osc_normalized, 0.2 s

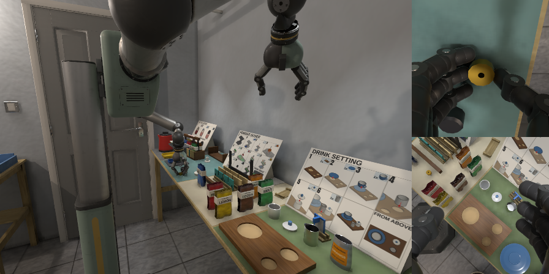R 414 -424 1321, 45 45 -77, 71 -71 0, 79, tips 0 -49 145, 23 47 146, 0 47 147, -23 48 147. L 349 333 820, 4 0 -100, -99 11 -4, 23, tips 0 22 145, 23 -14 146, 0 -19 146, -23 -14 146. Base. Camera -33 -860 1296, 42 89 -19, 90 -43 -1

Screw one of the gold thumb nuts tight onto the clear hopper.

[0.003, 0.003, 0.000, 0.000, 0.000, 0.000, -0.26, 0.000, 0.000, 0.000, 0.000, 0.000, 0.000, 0.000, 0.000, 0.000, 0.000, 0.000, 0.000, 0.003, 0.001, -0.001, 0.000, 0.000, 0.000, 0.91, 0.000, -0.060, -0.034, 0.000, 0.034, -0.017, 0.000, 0.040, -0.018, 0.000, 0.036, -0.017, 0.000, 0.000, 0.000]
